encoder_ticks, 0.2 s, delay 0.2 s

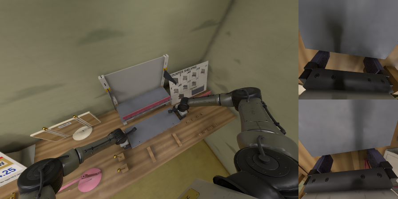R joints 41 67 -89 92 70 -45 -51, 365 -450 30, 1 7 -100, 99 -14 0, 94. L joints 68 12 -123 82 70 -48 -15, 431 28 27, -1 -7 -100, -99 14 0, 94. Torso joints 484. Head -35 58. Camera 216 -39 839, 43 -30 -85, -57 -82 0
2520,2813,1032,3089,2840,1539,1466,94,2823,2183,649,2984,2846,1498,1883,94,484,1651,2708

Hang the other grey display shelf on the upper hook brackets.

2519,2804,1034,3098,2824,1531,1488,94,2820,2167,655,2974,2849,1491,1885,94,484,1652,2708
